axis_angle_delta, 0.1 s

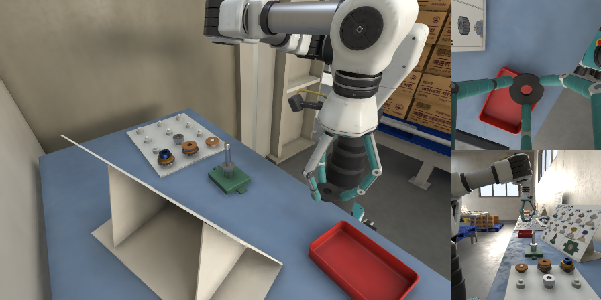R 517 116 148, 0 -1 -100, -97 26 0, 43, tips 0 -27 198, 24 15 199, -24 14 199. Base. Camera 886 230 490, -56 -60 -57, -71 71 -6

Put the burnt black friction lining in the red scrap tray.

position: 0.2 6.8 -3.3; rotation: 0.69 -0.72 -0.01 0.5; gripper: 2.8; thumb: 0.0 1.5 -0.4; index: -2.1 -1.1 -0.6; middle: 2.0 -1.2 -0.7
base: 0.0 0.0 0.0
